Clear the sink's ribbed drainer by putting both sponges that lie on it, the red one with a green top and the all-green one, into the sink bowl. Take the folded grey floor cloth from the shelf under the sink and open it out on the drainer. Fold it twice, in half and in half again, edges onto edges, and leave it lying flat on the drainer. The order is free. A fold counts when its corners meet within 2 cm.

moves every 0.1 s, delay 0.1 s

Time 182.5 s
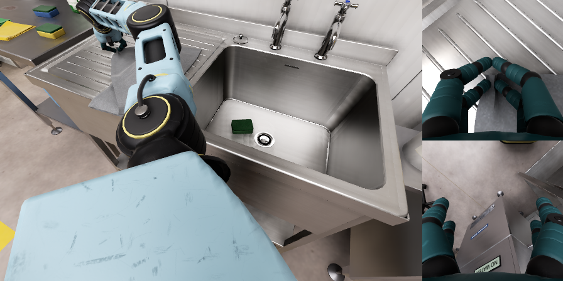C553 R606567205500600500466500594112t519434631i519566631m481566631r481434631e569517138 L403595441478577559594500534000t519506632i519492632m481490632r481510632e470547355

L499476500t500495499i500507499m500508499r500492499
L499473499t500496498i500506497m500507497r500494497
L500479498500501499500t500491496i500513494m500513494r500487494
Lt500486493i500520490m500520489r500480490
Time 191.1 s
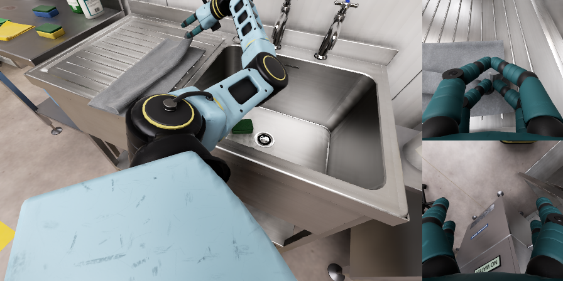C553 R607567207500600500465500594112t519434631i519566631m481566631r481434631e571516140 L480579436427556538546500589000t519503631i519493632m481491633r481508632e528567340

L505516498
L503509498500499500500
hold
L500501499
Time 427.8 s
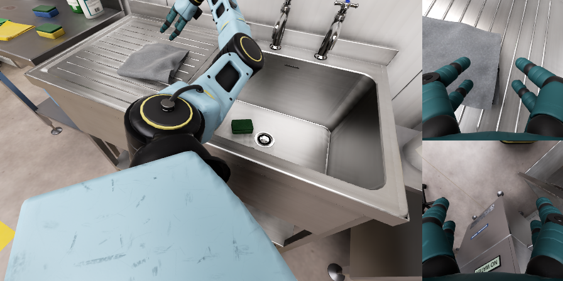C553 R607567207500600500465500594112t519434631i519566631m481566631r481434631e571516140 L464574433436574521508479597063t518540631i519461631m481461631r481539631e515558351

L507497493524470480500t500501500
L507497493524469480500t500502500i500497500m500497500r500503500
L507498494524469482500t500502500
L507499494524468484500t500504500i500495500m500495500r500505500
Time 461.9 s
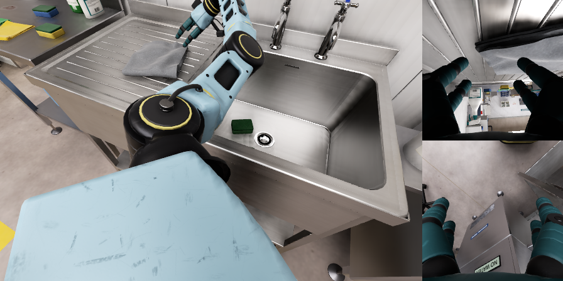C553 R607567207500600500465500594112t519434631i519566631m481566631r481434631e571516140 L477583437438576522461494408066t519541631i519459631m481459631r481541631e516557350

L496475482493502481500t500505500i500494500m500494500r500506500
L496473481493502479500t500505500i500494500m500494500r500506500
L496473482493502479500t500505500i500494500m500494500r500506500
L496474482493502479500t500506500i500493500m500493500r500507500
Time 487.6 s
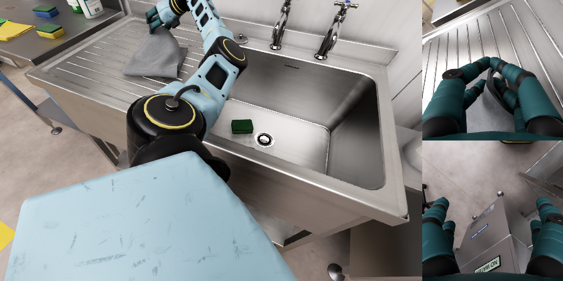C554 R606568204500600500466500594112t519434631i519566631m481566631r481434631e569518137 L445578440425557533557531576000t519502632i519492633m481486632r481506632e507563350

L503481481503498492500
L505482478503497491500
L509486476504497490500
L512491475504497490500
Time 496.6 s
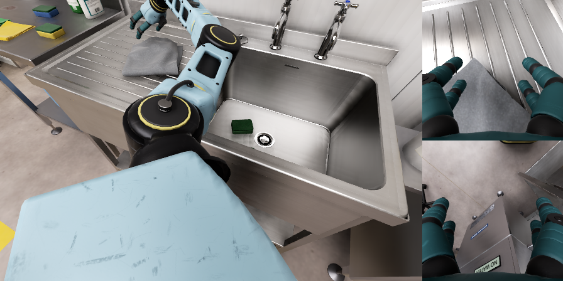C554 R606568204500600500466500594112t519434631i519566631m481566631r481434631e569518137 L437581444443569544563504577078t519547632i519452631m481452631r481548631e502558352

L509497507499507498500t500496500i500505500m500505500r500495500
L514497510499510497500t500491500i500505500m500505500r500496500
L518497513499513497500t500496500i500505500m500505500r500496500
L520497515499514496500t500492500i500511500m500511500r500490500
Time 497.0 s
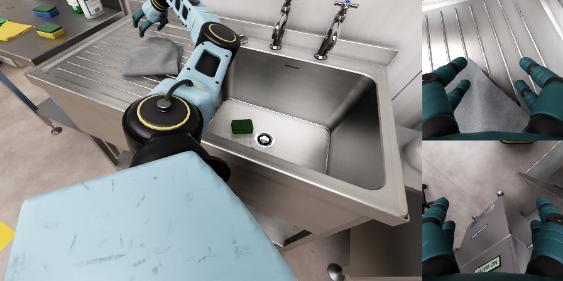C554 R606568204500600500466500594112t519434631i519566631m481566631r481434631e569518137 L440581447447571547569503573065t519540632i519459631m481459631r481542631e501555353

L521497516499515496500t500498500i500504500m500504500r500496500
L522498516499515496500t500493499i500510499m500510499r500490499
L523501515499516496500t500491500i500505500m500505500r500491500
L524505514498516497500t500488500i500510500m500510500r500490500
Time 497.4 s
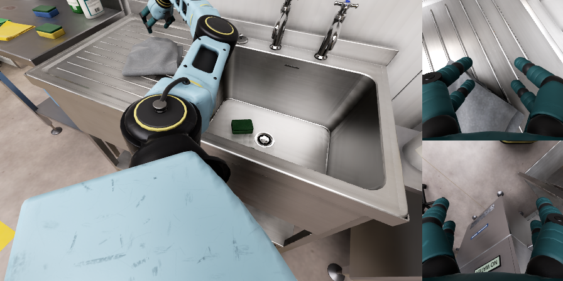C553 R608567207500600500465500594112t519434631i519566631m481566631r481434631e571516140 L447579455458573553579501561049t519534631i519468631m481468631r481533631e500551356

L526509512498516497500t500493500i500505500m500505500r500495500
L526512511498516498500t500494500i500510500m500510500r500495500
L527514509498516498500t500494500i500505500m500505500r500495500
L527516508497516498500t500489500i500510500m500510500r500489500
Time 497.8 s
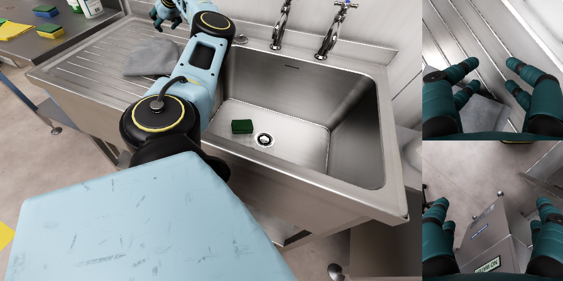C553 R606569207500600500466500594112t519434631i519566631m481566631r481434631e569518140 L455585460469576558589500546030t519524631i519477631m481477631r481525631e499552357

L526516507497515498500t500494500i500505500m500505500r500490500
L524516507497514498500t500495500i500505500m500505500r500495500
L519513505498511499500t500498499i500502499m500502499r500498499
L514509504499508499500t500493498i500508497m500509497r500493497
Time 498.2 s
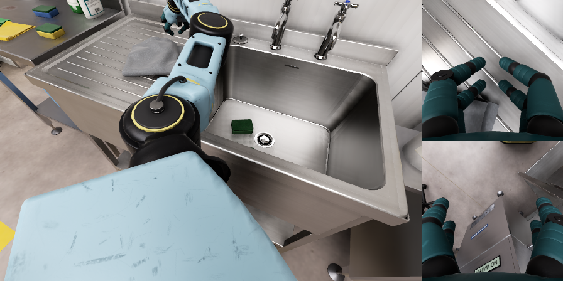C554 R606568204500600500466500594112t519434631i519566631m481566631r481434631e569518137 L464589459480578559595500532015t519515631i519484631m481483631r481516631e497552354

L508505501499505499500t500499500i500501500m500501500r500499500
Lt500495499i500507498m500507498r500492498
L501500499t500502501i500499502m500498502r500501502
Lm500498501r500501501
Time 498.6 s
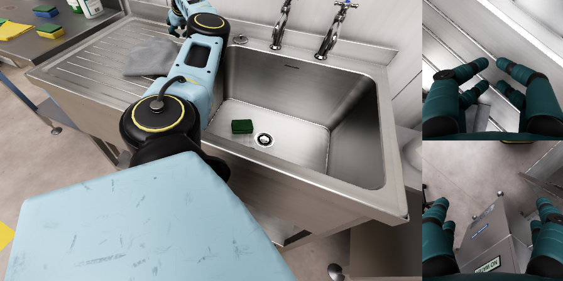C554 R606568204500600500466500594112t519434631i519566631m481566631r481434631e569518136 L467592460484579559597500526006t519511630i519489630m481489630r481511630e496552354

Lt500503501i500497501
hold
L499498498t500503500i500497500m500498500r500503500
L498496498501499500500i500498500
L496494497501498500500t500506500i500494500m500495500r500506500
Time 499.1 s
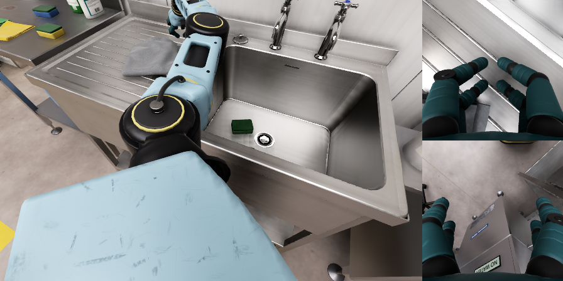C554 R606568204500600500466500594112t519434631i519566631m481566631r481434631e569518136 L467591460484579559597500526013t519515631i519485631m481485631r481514631e496552354

L491489495502496501500t500505500m500494500r500506500
L488485492502494501500t500505500i500494500m500494500r500506500
L484482491502492501500t500507500i500493500m500492500r500508500
L483481490502491501500m500494500r500505500
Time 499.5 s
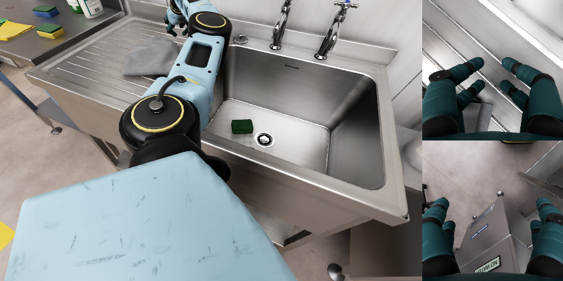C554 R606568204500600500466500594112t519434631i519566631m481566631r481434631e569518136 L464588459481578560595500530025t519521631i519479631m481479631r481521631e499551353

L480482489503490501500t500509500i500490500m500491500r500509500
L480484489503489501500t500505500i500494500m500495500r500505500
L478488489503487502500t500510500i500489500m500489500r500511500
L477491488503486502500t500505500i500495500m500494500r500506500
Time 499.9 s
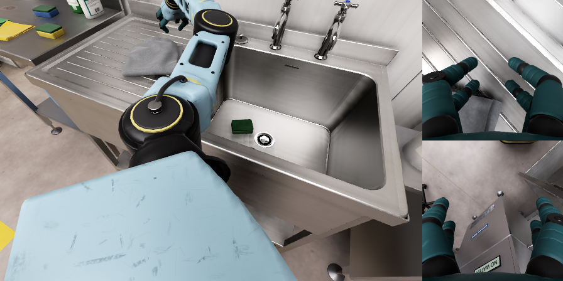C554 R606568204500600500466500594112t519434631i519566631m481566631r481434631e569518137 L458583456474576559591500540042t519530631i519471631m481471631r481529631e501550353

L477493488503487502500t500512500i500488500m500487500r500513500
L479494489503488502500i500490500
L483495491502490501500
L487497493502492501500
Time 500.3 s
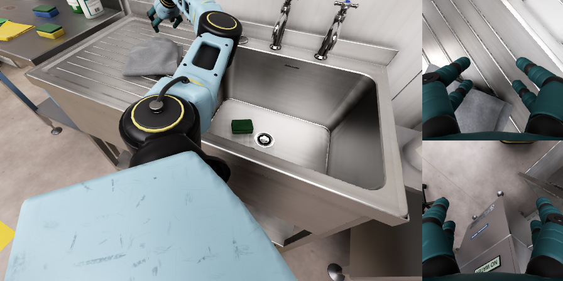C554 R606568204500600500466500594112t519434631i519566631m481566631r481434631e569518137 L451581453464574558585500553066t519542631i519459631m481459631r481541631e502552352

L492498496
hold
hold
hold
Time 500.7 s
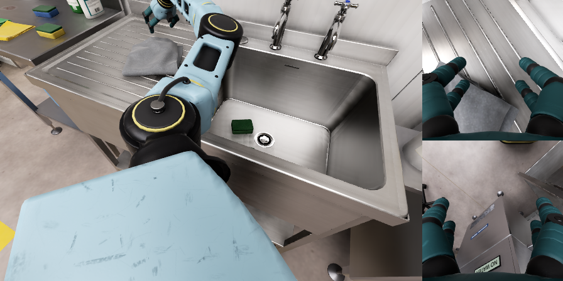C553 R606569207500600500466500594112t519434631i519566631m481566631r481434631e569518140 L448582455461573556582500557069t519543631i519457631m481457631r481543631e502553356

hold
L496498497500502500500t500498500i500504500m500504500r500496500
L492497496500504499500t500493500i500511500m500511500r500489500
L484495494501508498500t500495500i500505500m500505500r500495500
L476493492502513496500t500495500i500505500m500505500r500495500
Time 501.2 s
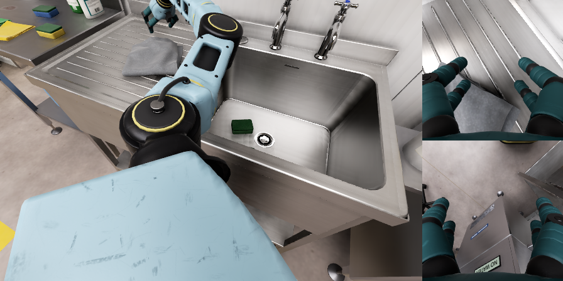C554 R606568204500600500466500594112t519434631i519566631m481566631r481434631e569518137 L447580451463573557583499555059t519539631i519463631m481463631r481537631e502551352

L470492490503516495500t500495500i500505500m500504500r500496500e486487503
L467492489504518495500t500490500m500505500r500495500
L465495489504519495500t500495500i500505500m500505500r500495500
L465498489504519494500t500495500i500505500m500505500r500495500
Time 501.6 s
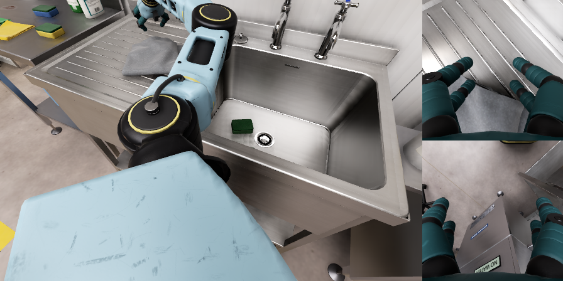C554 R606568204500600500466500594112t519434631i519566631m481566631r481434631e569518137 L439578449476573564591494540047t519531631i519468631m481467631r481533631e497546354

L465504489504519494500t500494500i500505500m500505500r500495500
L466508488504518493500i500505500m500505500r500495500
L467512489504517493500t500494500i500505500m500505500r500495500
L469514489503516493500t500494500i500511500m500511500r500489500
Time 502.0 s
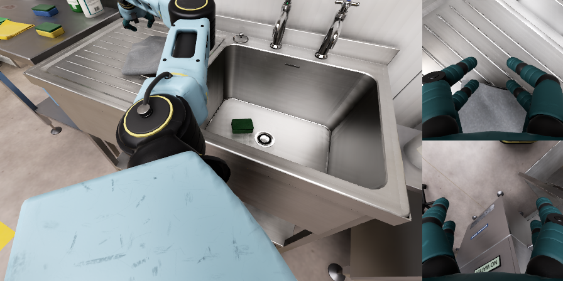C553 R606568207500600500466500594112t519434631i519566631m481566631r481434631e569518140 L429580450495571570597486521035t519525631i519473631m481473631r481527631e485544358

L470515490503515493500t500494500i500506500m500505500r500495500
L473514490503514493500t500495500i500506500m500506500r500494500
L478511491503512494500t500497499i500504499m500504499r500496499
L484508493502509496500t500493497i500512496m500512496r500488496
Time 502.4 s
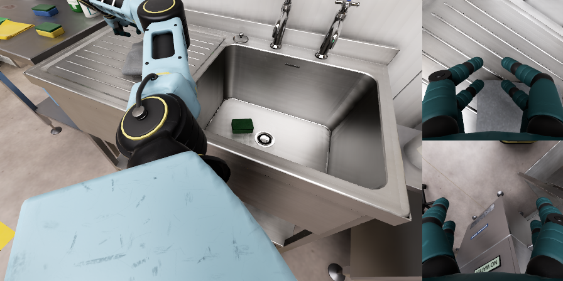C553 R606568207500600500466500594112t519434631i519566631m481566631r481434631e569518140 L420584447511569572598479505020t519518631i519481631m481480631r481520631e470547357

L491505495t500499500i500502500m500502500r500498500
L495502497t500501501i500499501
hold
hold
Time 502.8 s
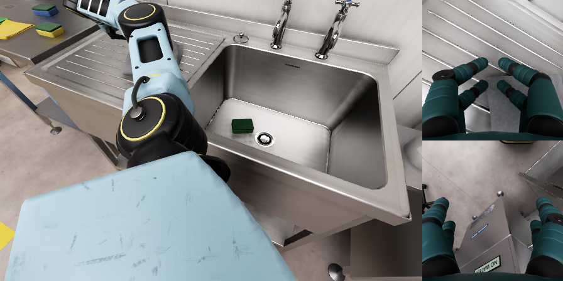C553 R606568207500600500466500594112t519434631i519566631m481566631r481434631e570518140 L418586446517568572597476499015t519516631i519485631m481484631r481516631e465548356

Lt500501500
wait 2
L500501499
L501504499
L501506499
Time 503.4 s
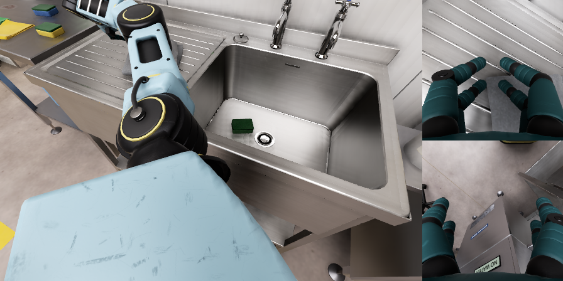C553 R606568207500600500466500594112t519434631i519566631m481566631r481434631e570518140 L417587446518568572597476499017t519517631i519484631m481483631r481517631e465548356

L501506499
L501506500
L501506500
L501507500
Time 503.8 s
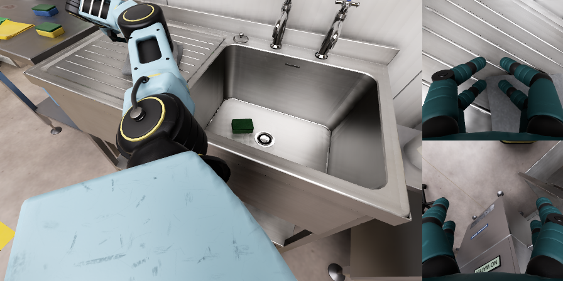C553 R606568207500600500466500594112t519434631i519566631m481566631r481434631e570518140 L418589446518567572597476499017t519517631i519484631m481483631r481517631e465549356

L501507499
L501507499
L501507499
L500506499500501499500
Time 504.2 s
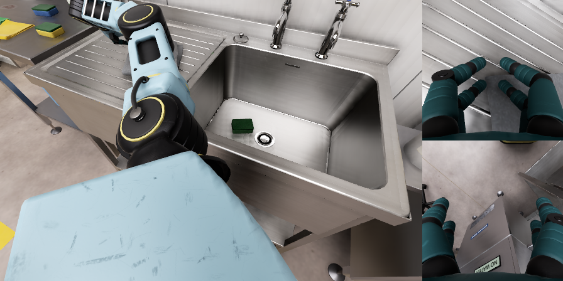C553 R606568207500600500466500594112t519434631i519566631m481566631r481434631e570518140 L418591446517567572597476499017t519517631i519484631m481483631r481517631e466549356

L500507499
L499507498
L500507499500500500500
L499505499
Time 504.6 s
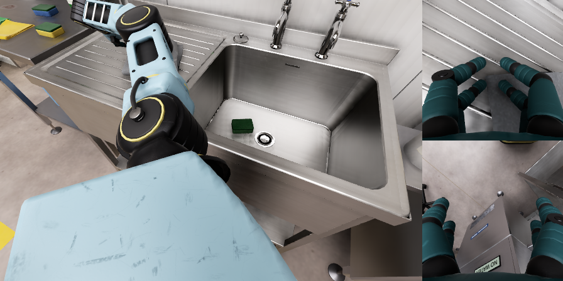C553 R606568207500600500466500594112t519434631i519566631m481566631r481434631e570518140 L418594446519567571597475498017t519517631i519484631m481483631r481517631e465549356

L500504499
hold
hold
hold
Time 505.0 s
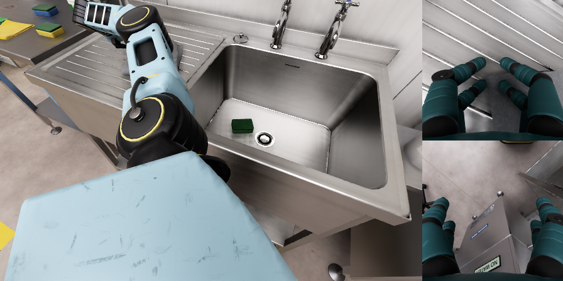C553 R606568207500600500466500594112t519434631i519566631m481566631r481434631e570518140 L419595446518567572597476498017t519517631i519484631m481484631r481517631e465549356

L500501499t500496500i500504500m500503500r500496500
Lt500495500i500505500m500504500r500495500
L501501498t500495500i500505500m500504500r500495500
Lt500495500i500505500m500504501r500495500
Lt500495500i500505500m500504501r500494500
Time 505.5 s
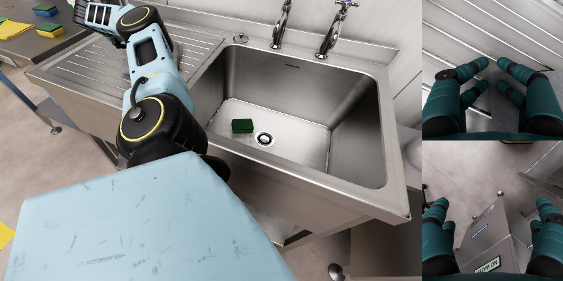C553 R606568208500600500466500594112t519434631i519566631m481566631r481434631e570518141 L419595446518567572597476498007t519512631i519488631m481488631r481513631e465549356

L501500499t500495500i500505500m500504501r500494500
L501500499t500495500i500505500m500505500r500493499
Lt500495500i500505500m500506500r500493499
Lt500495500i500506500m500507500r500492499
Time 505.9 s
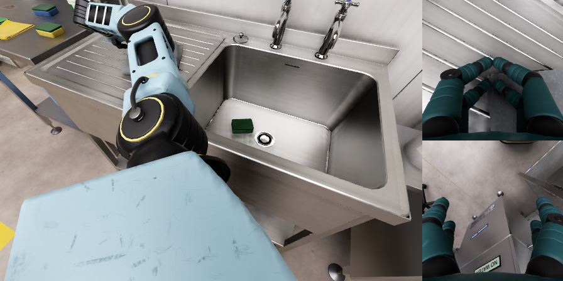C553 R606568208500600500466500594112t519434631i519566631m481566631r481434631e570518141 L419595446518567572597476498000t519507631i519493632m481491632r481510632e466549356

Lt500494499i500507499m500507499r500497499
Lt500496498i500507497m500507497r500492497
Lt500490496i500515493m500515493r500484493
Lt500485492i500522488m500522488r500475488
L500498499t500482490i500526484m500526484r500471484
L500495499
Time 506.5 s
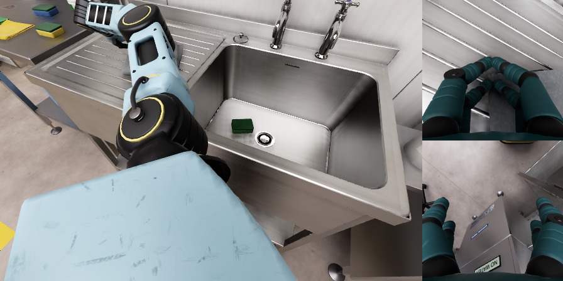C553 R606568207500600500466500594112t519434631i519566631m481566631r481434631e570518141 L419595446518568571597476498000t519504632i519494633m481493633r481509633e466549356

L501489498
L502483498i500526484m500526485
L502480497
L503481497501500500500
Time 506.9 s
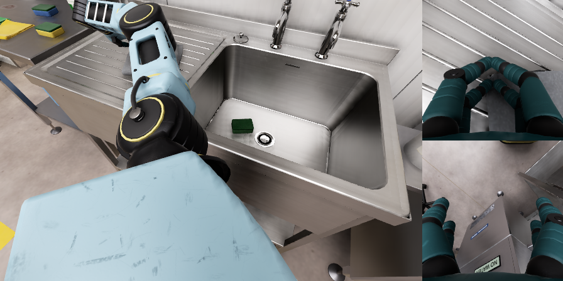C553 R606568207500600500466500594112t519434631i519566631m481566631r481434631e570518140 L420592446518568571597476498000t519504631i519494633m481493632r481509633e467548356

L501486498
L501491499
L500495499
hold
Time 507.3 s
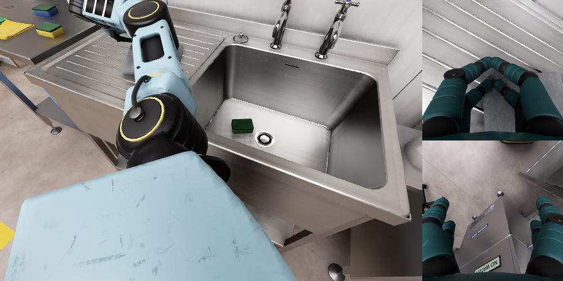C553 R606568207500600500466500594112t519434631i519566631m481566631r481434631e569518140 L420588446518567572597476498000t519504631i519494633m481493632r481508633e469547357

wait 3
Lt500486492i500523486m500523486r500476486
Lt500501497i500507494m500507494r500492494
Lt500519500i500485499m500485499r500513498
Lt500523500i500476499m500477499r500522499
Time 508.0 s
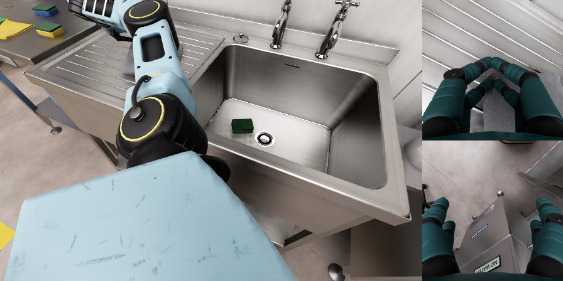C553 R606568207500600500466500594112t519434631i519566631m481566631r481434631e570518140 L420588446518567572597476498000t519507631i519494631m481492631r481509632e469547357

Lt500521501m500475500r500524500
Li500485500m500486500r500514500
Lr500505500
hold
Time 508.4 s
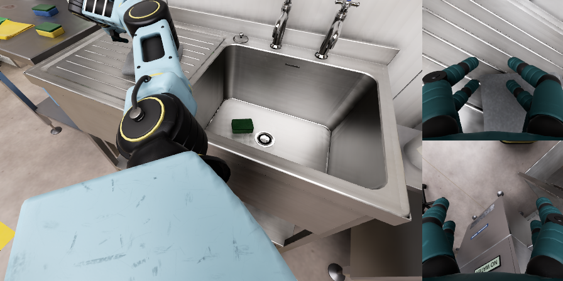C553 R606568207500600500466500594112t519434631i519566631m481566631r481434631e570518140 L420588446518567572597476498042t519529631i519471631m481469631r481531631e469547357

L500498499500498502500t500503500i500497500m500498500r500502500
L501495501500496505500i500497500
L503493502500493509500m500498500
L504491503499491511500
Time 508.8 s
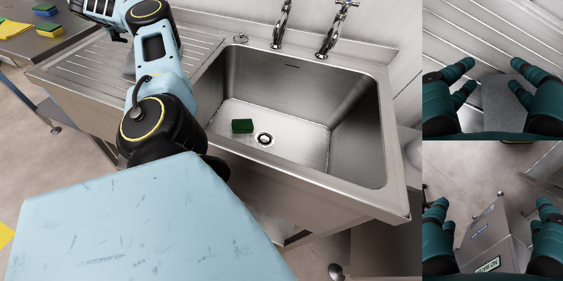C553 R606568207500600500466500594112t519434631i519566631m481566631r481434631e570518140 L421587446515568572598479500048t519532631i519468631m481468631r481532631e472546357

L504491502499492511500
hold
L501496500500497504500
hold
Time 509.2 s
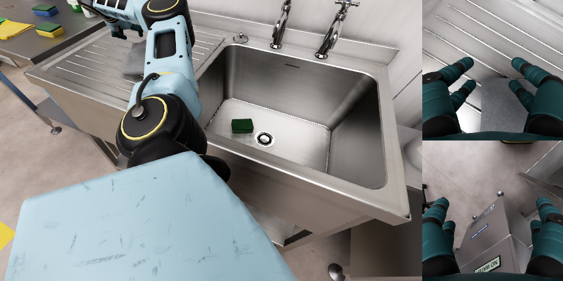C553 R606568207500600500466500594112t519434631i519566631m481566631r481434631e569518140 L421585447502569572599489508049t519532631i519467631m481467631r481533631e479545358

hold
hold
hold
L499500498500500499500t500499500i500501500m500501500r500499500
L499501498501500497500
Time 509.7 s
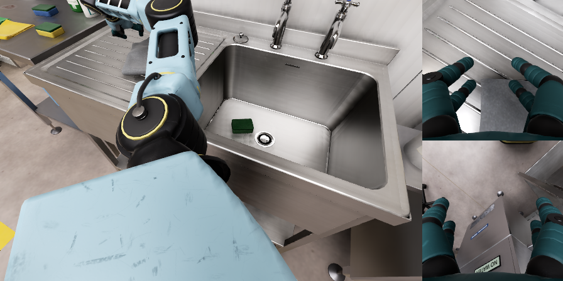C553 R606568207500600500466500594112t519434631i519566631m481566631r481434631e569518140 L422585447501569572599490509049t519532631i519467631m481467631r481533631e479545358

L499503497501501494500t500495500i500505500m500505500r500495500
L500504496502501492500t500498500i500502500m500502500r500498500
L500505496503501490500t500495499i500507499m500507499r500493499
L500506495503501489500t500496500i500504500m500504500r500496500
